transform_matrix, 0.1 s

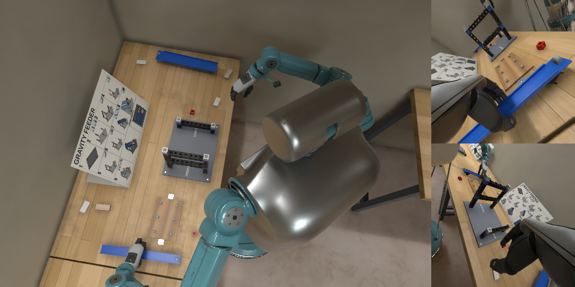R 411 -139 210, 0 0 -100, 25 97 0, 21, tips 15 22 125, 15 73 125, 6 43 74. L 138 546 39, 0 0 -100, -72 69 0, 39, tips 15 -20 124, 21 -73 125, 4 -74 125. Base. Camera -2 355 1282, 26 -25 -93, -59 -81 5
right matrix: -0.968 0.253 -0.001 0.411 0.253 0.968 -0.001 -0.139 0.000 -0.001 -1.000 0.210; gripper: 0.021; thumb: 0.015 0.022 0.125; index: 0.015 0.073 0.125; middle: 0.006 0.043 0.074
left matrix: -0.691 -0.723 0.003 0.138 -0.723 0.691 0.002 0.546 -0.003 -0.001 -1.000 0.039; gripper: 0.039; thumb: 0.015 -0.020 0.124; index: 0.021 -0.073 0.125; middle: 0.004 -0.074 0.125
base: 0.000 0.000 0.000

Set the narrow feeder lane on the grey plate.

right matrix: -0.968 0.252 -0.001 0.411 0.252 0.968 -0.001 -0.139 0.001 -0.001 -1.000 0.210; gripper: 0.022; thumb: 0.016 0.022 0.125
left gripper: 0.031; thumb: 0.015 -0.024 0.124; index: 0.021 -0.068 0.125; middle: 0.004 -0.069 0.125
